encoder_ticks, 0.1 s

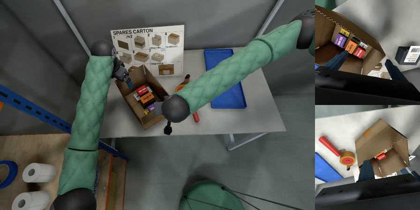R joints 69 29 -97 117 37 -90 117, 667 6 226, 48 -9 -87, 39 92 11, 0. L joints 50 22 -47 82 50 -99 -26, 892 109 238, 5 -8 -100, 92 40 2, 110. Torso joints 915. Base. Camera 414 157 845, 40 -19 -90, -52 -85 -6
2833,2374,945,3378,2467,1022,3377,0,2613,2299,1508,2983,2614,925,1748,110,915,0,0,2048

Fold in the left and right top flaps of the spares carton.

2836,2374,912,3376,2421,1054,3319,0,2637,2286,1479,2951,2621,918,1664,110,916,0,0,2048
